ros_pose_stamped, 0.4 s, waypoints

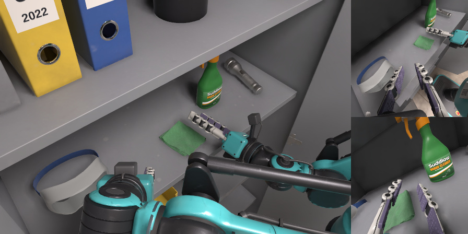R 502 -17 1155, 100 6 -7, 0 -77 -64, 44. L 414 247 1243, 55 -45 -70, -63 -77 0, 32. Camera 99 406 1773, 53 -44 -72, -64 -77 0
right_pose: {position: {x: 0.5023, y: -0.0172, z: 1.1552}, orientation: {x: -0.696, y: 0.230, z: -0.633, w: 0.251}}
right_gripper: {position: 0.0437}
left_pose: {position: {x: 0.4135, y: 0.2469, z: 1.2431}, orientation: {x: 0.869, y: -0.310, z: 0.363, w: 0.131}}
left_gripper: {position: 0.0320}

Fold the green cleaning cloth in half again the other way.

right_pose: {position: {x: 0.4736, y: -0.0424, z: 1.2042}, orientation: {x: -0.702, y: 0.210, z: -0.641, w: 0.230}}
left_pose: {position: {x: 0.4126, y: 0.2462, z: 1.2435}, orientation: {x: 0.869, y: -0.310, z: 0.363, w: 0.131}}
